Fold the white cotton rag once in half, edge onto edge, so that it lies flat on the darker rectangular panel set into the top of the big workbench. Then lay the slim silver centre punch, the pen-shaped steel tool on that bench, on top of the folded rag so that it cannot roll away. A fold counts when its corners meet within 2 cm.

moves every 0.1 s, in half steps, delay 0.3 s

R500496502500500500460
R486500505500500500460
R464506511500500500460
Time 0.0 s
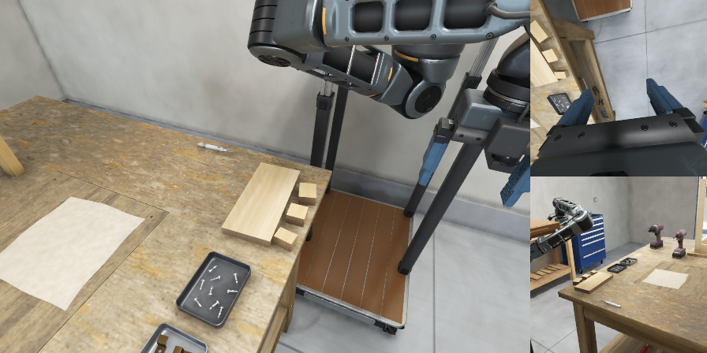C540 R573570326501600500592499460094e509532387

R439514516
R419518521500498500500
R407520524500498500460e465538565
R401520526500498502460e467536571
R401522526500498502465e477518577
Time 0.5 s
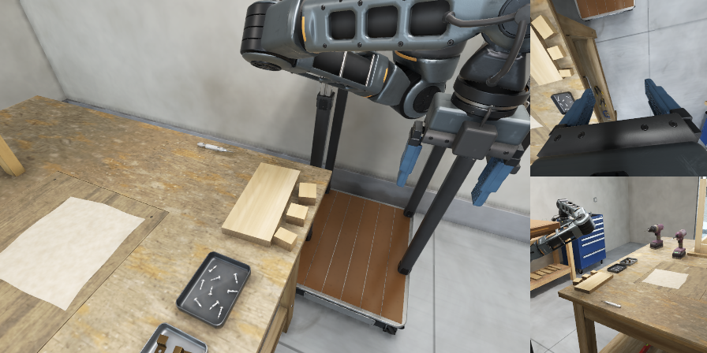C540 R563573329501600500592499460084e505535392

R401522526e483506583
R399522524e485518571
R399522524500500500500e486524563
R401522524500498500500e497502564
R401522526e498502558
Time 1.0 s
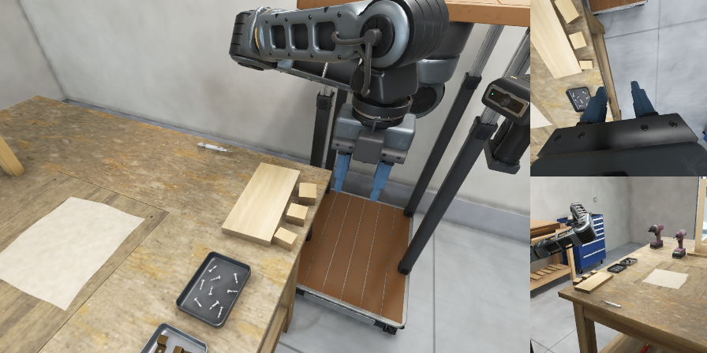C540 R536579335501600499592499462039e498543412

R401522526e496518544
R401524524500498502500e493528536
R403526524e499510534
R403526524e503496532
R401526524500498500500e501506524
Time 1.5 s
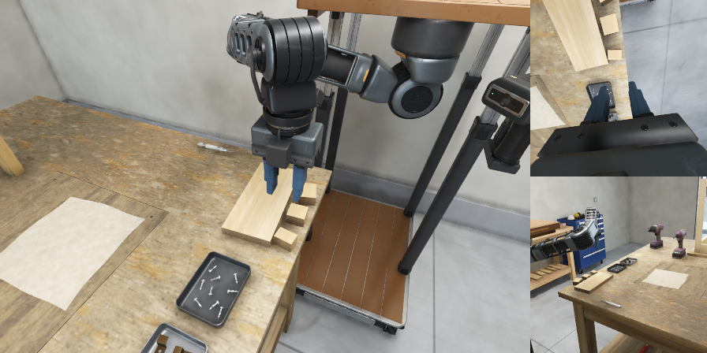C540 R508586342501600500593499463036e496547428

R401526524e497520514
R403528522e496522510
R403528522
R403528522500498502500
R403530522
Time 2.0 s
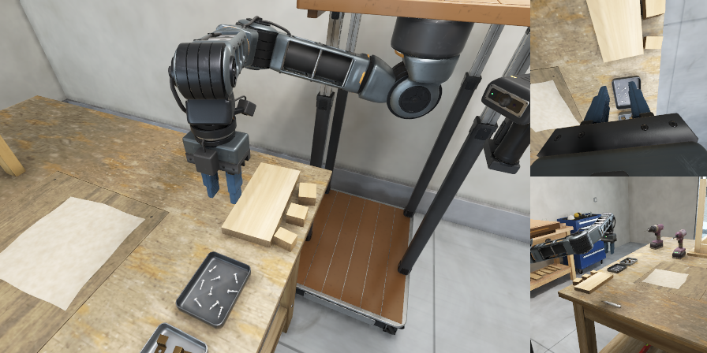C540 R483594348501600500593499464036e496551435

R405532522e496520488
R405530522e495516480
R403530522498498502500e495518474
R403534520
R407532520
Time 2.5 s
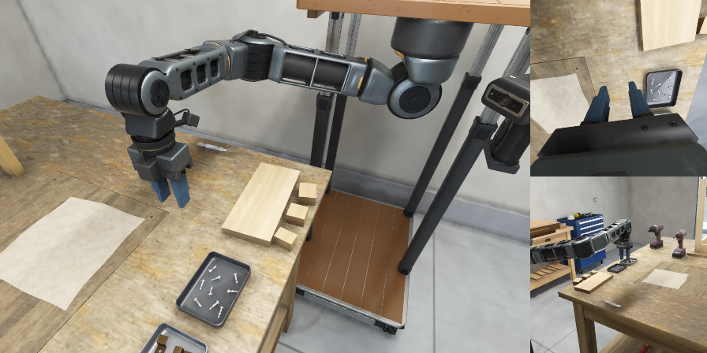C540 R453604355501600500594499465036e494557434

R413530518500498502500
R429524515
R450516510
R472508505
R490500500
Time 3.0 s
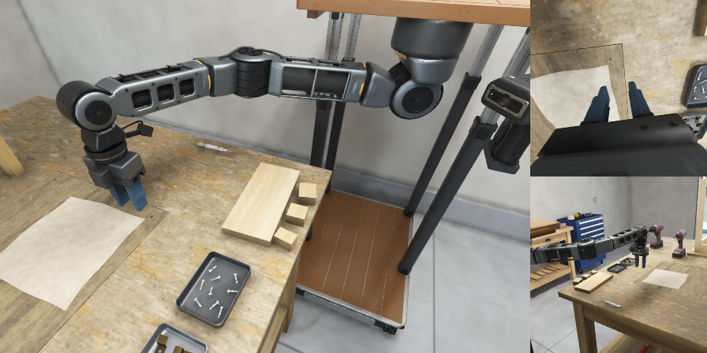C540 R427614361501600500594499467036e493564424

R498496498
hold
hold
hold
hold
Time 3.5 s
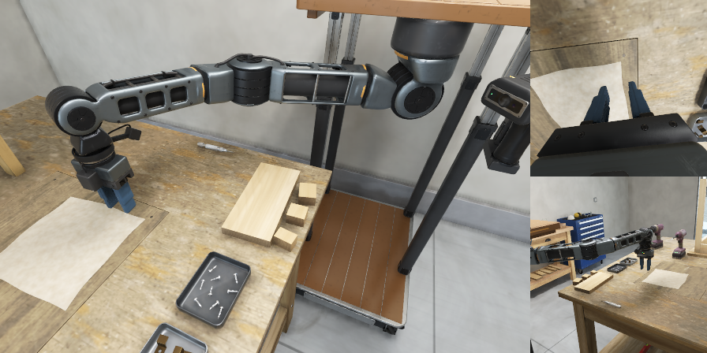C540 R421616362501600500594499467036e493565417

R504494500
R506492500
R506492502
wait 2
R498520494
R494546490e501520482
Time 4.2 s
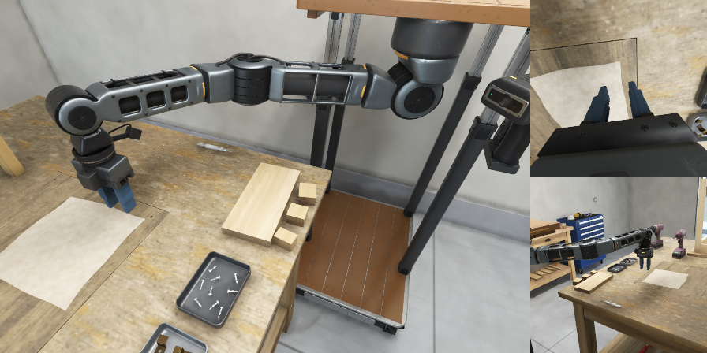C540 R422615362500600500594500467036e493565417

R492568488
R492572490
R496564492
R498542498
R502518500
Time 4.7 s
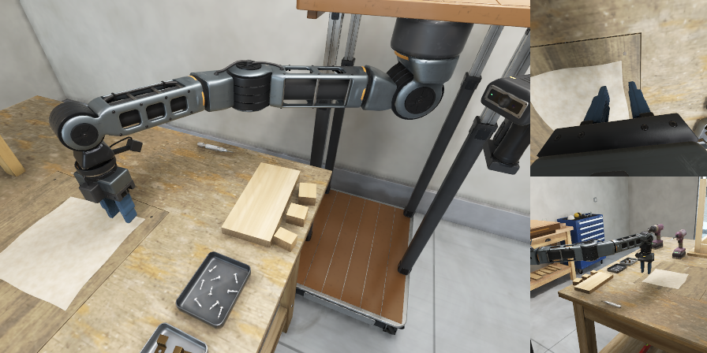C540 R420624361500600500594500467036e493569414

hold
hold
R504502502500500500488
R504500502500500500476
hold
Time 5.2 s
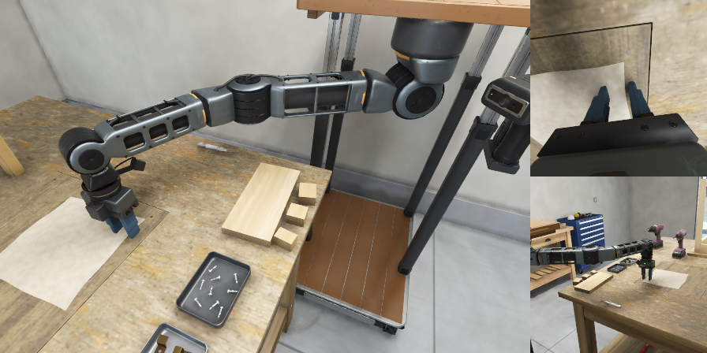C540 R419634360500600500594500467036e493575412

R502500500500500498464
R504500502
hold
R504500502
hold
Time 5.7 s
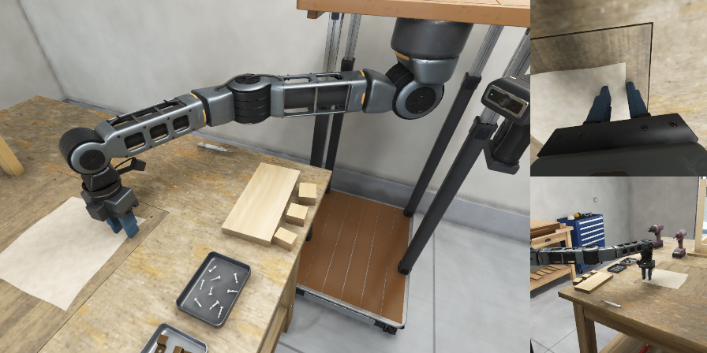C540 R419634360500600500594501467026e493575412

R504500498
R506498500
R518494503
R532488511
R547482516e495488570
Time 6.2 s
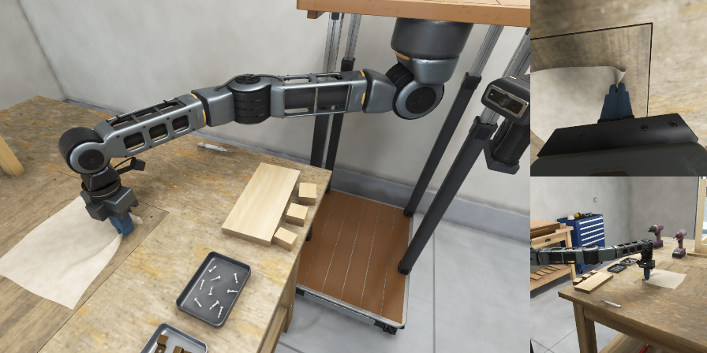C540 R419634360500600500594500467002e493575412

R559478518e501484578
R565484519
R567492519
R565492519
R567496519
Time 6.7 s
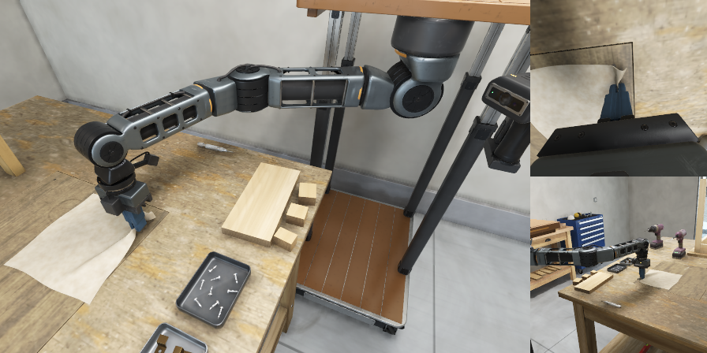C540 R427632362500600500594501467002e492573426

R567496519
R567496519e510492550
R565496519e510494546
R563496520e508498544
R551496516
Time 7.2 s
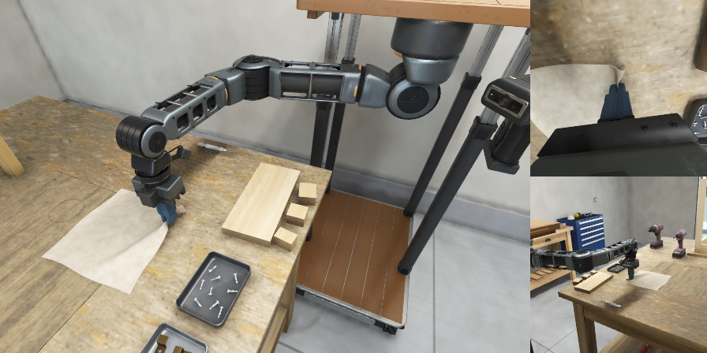C540 R446631367500600500594500467002e494574443

R536496511
R520494505
R510496504
R504496502
hold
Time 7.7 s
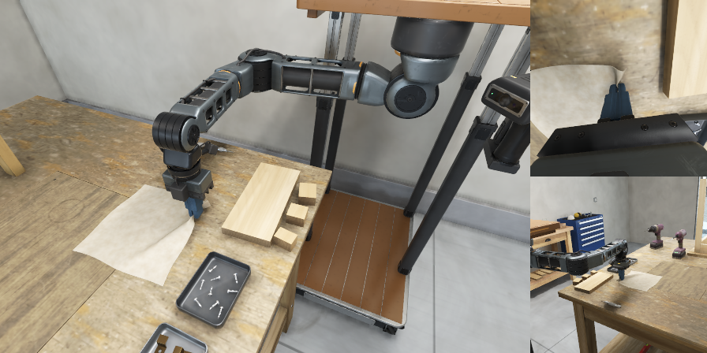C540 R460631371500600500594500467002e496573453

hold
hold
R496478504
R486460511500502502500
R473448517
R461444522500502500500
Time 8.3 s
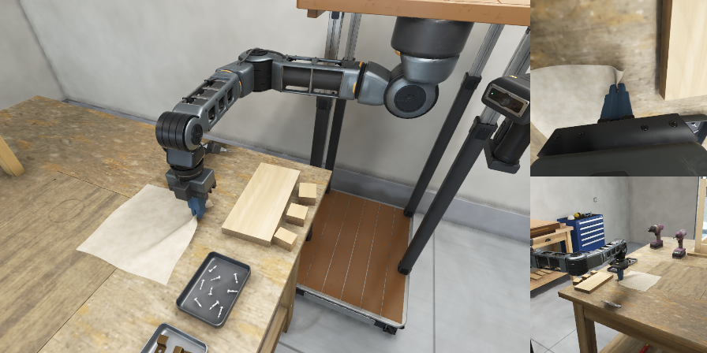C540 R461631371501600500594499467002e497573453

R449448526e500468492
R439458530500504500500
R433474533
R431488535500504502500
R433506533
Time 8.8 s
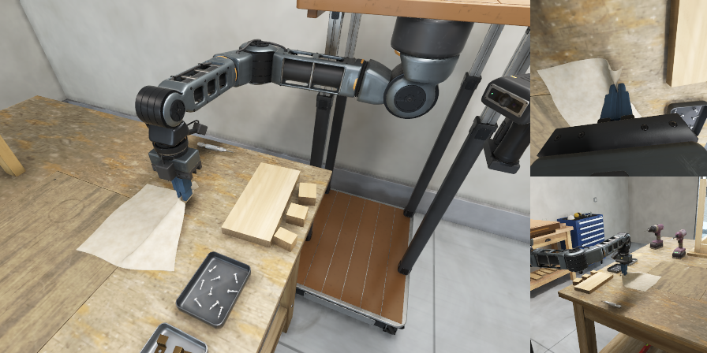C540 R453620375500600500594500465002e497566453

R435520533500504502500e493508480
R445536528e495514484
R455544524500502502500
R471544517
R484532509
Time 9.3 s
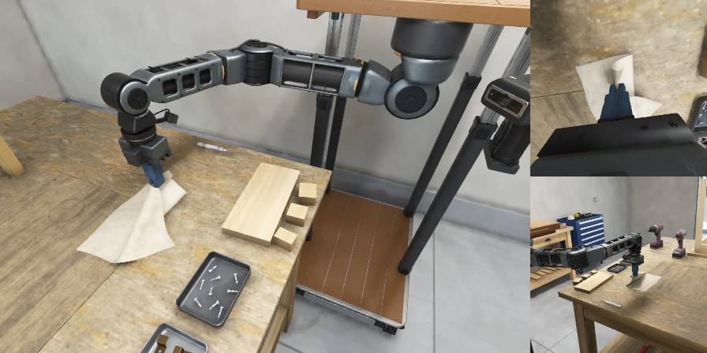C540 R435618384501600500593499462002e496567449

R494516504
R498504502
hold
hold
R502494500500502500538
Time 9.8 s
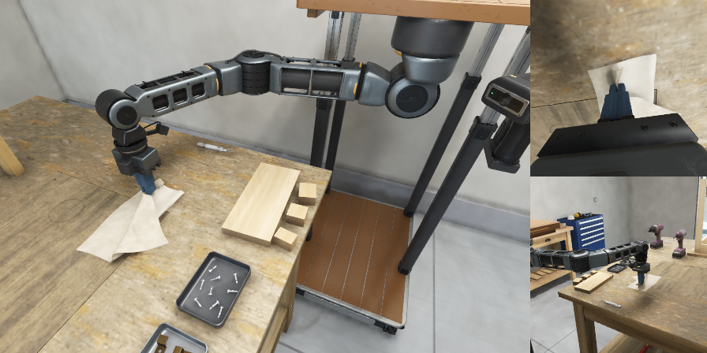C540 R425629388500600500592500461002e495572446

hold
hold
R504492502
hold
R502492502
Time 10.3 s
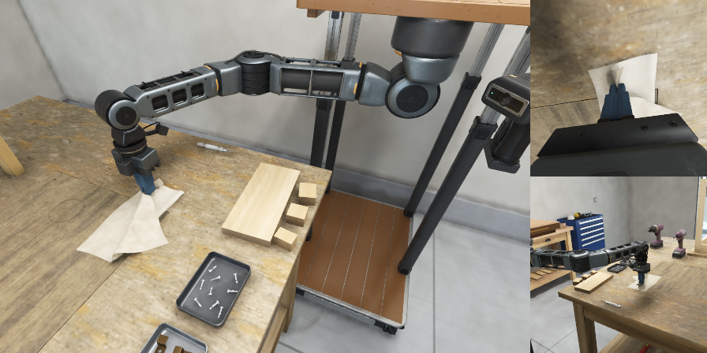C540 R425629388500600500592500460002e495572446

hold
R502490500
R504472498
R506450494
R515438475500498500500e499468486
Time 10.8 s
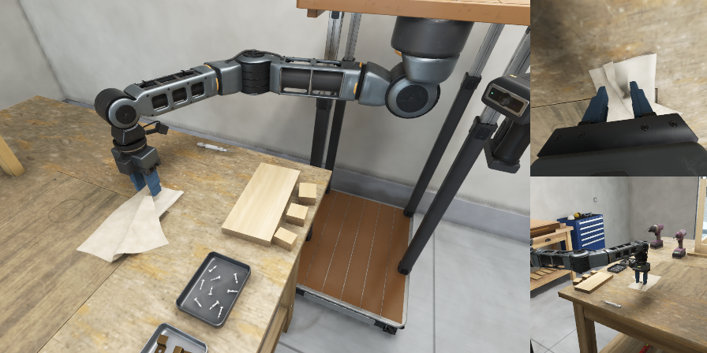C540 R425628388500600500592500460040e495572446

R526440455500494500490e497464476
R535462435500492500500e497478470
R541486420500490500500e497492464
R545500414500490500500
R545502414500492500500
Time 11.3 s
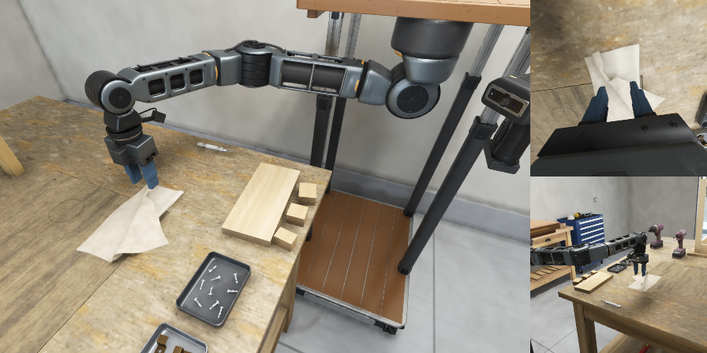C540 R428617383500600500593500462040e494565443

R543502420500492500500
R539502428500492500500
R528500447500494500500
R519498465498496500500e499496478
R511498484
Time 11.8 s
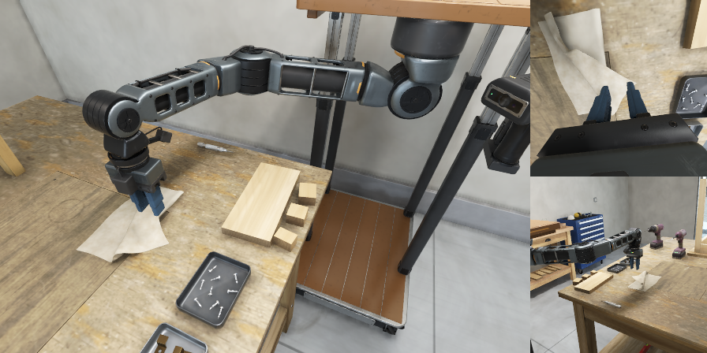C540 R440616358500600500596500471030e493565432

R506496494
hold
hold
R502496502
hold
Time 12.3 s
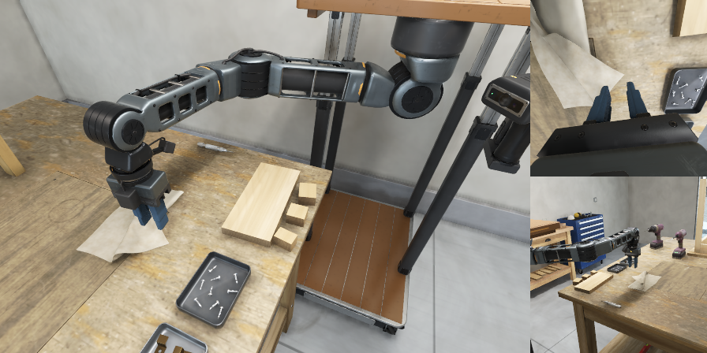C540 R443617351500600500596500473030e493565426

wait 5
R502520502500498500500
R504544502
R504560500
R502564500
R502554500e498528500
R502536500e500514500
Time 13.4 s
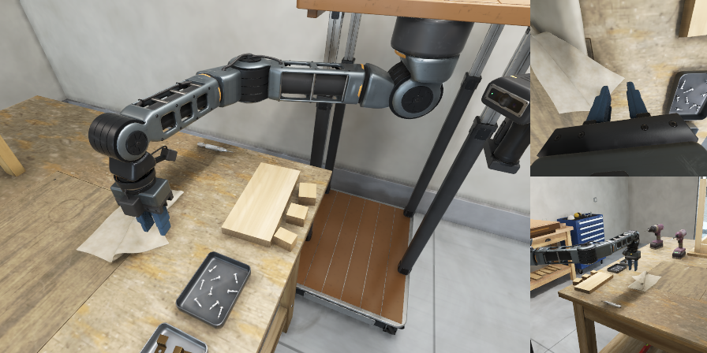C540 R443624351500600500597500474030e492568427

R504516502
hold
R502502502500498500497
R502502502500498500490
R504502502500500500490
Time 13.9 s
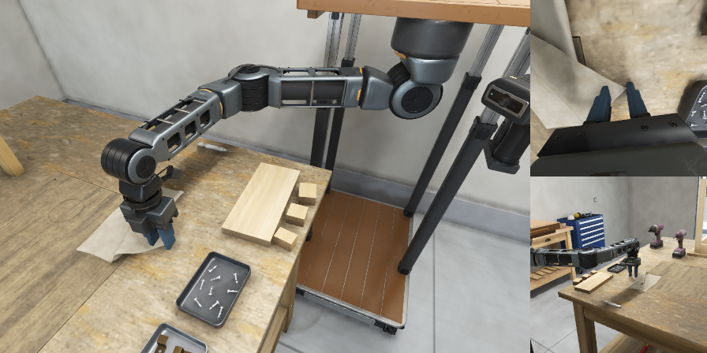C540 R443634351500600500597500474031e492574427

R504502500500500500490
hold
R502502502502500498508
hold
R502502502
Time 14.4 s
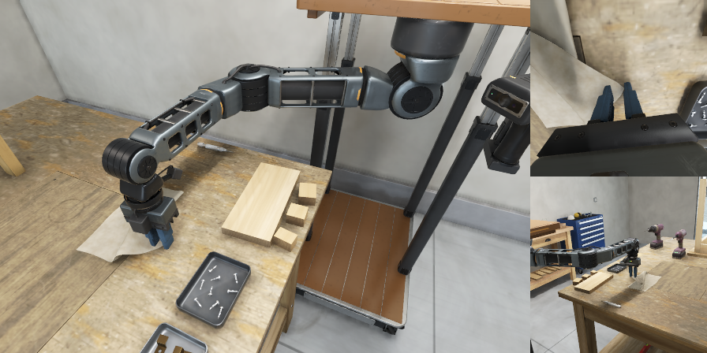C540 R443634351499600500597501475022e492574427

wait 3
R502502504500500500490
R502500504500500500490
R502500502500500500490
hold
R504500502500500498490
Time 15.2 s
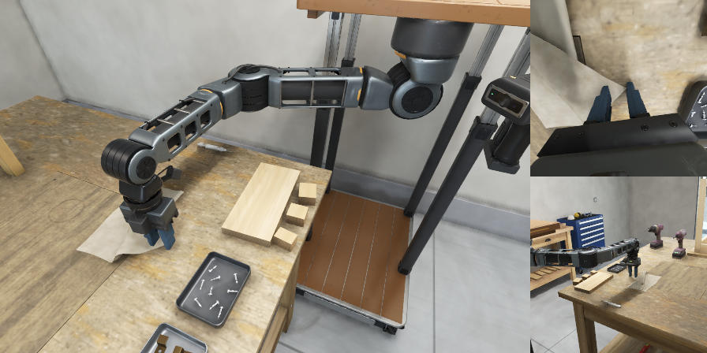C540 R443634351500600500597500475030e492574427

R504500504500500498490
R502500502500500500490
R502500500500500500490
hold
R502498500500500500495
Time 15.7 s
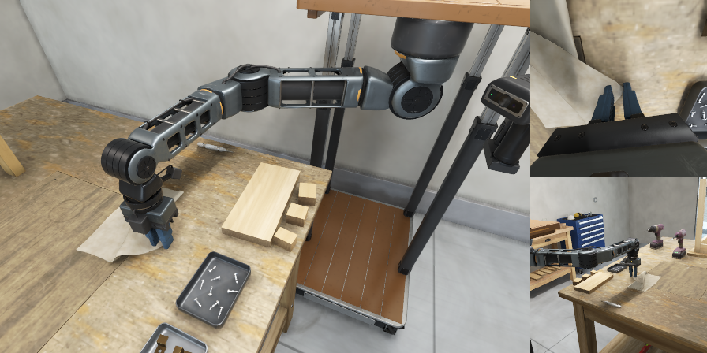C540 R443634351500600500597500475020e492574427

R496480498500498500495
R486460497500492502495
R468440493498484508500
R454432492498478512500
R444440490501472514500
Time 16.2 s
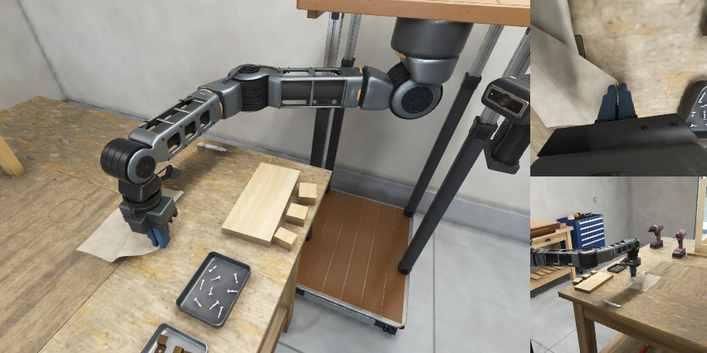C540 R443634351500600500597500475008e492574426

R435454489499468516500e502470462
R434468491499466516500
R434480495499468516500
R434498495499468516500
R434514497499468518500
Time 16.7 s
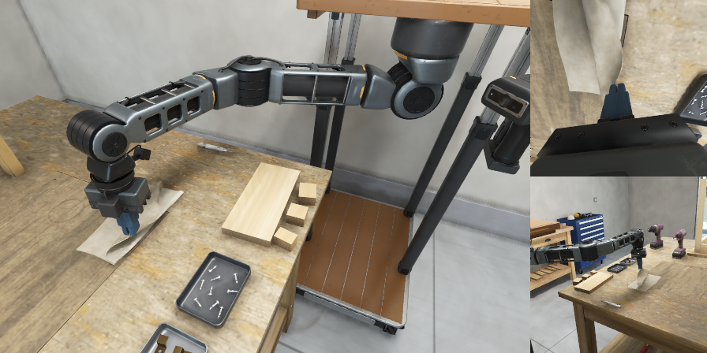C540 R429619348490599498599510497002e493566419

R438530500499468516500
R444542502499472514500
R458544502498480512500
R476534501498488508500
R490518502
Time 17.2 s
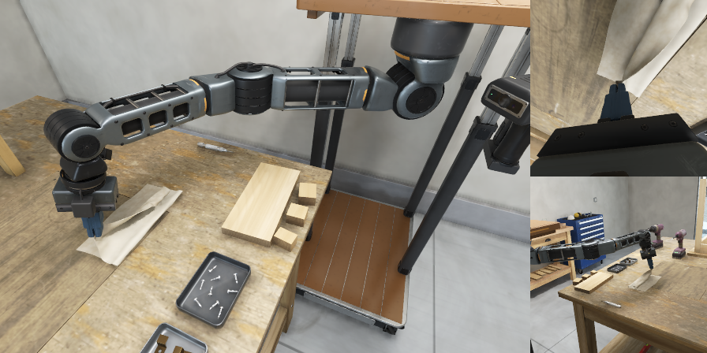C540 R412620347478597493594523524002e493569409

R498504500
hold
R502498500
hold
hold
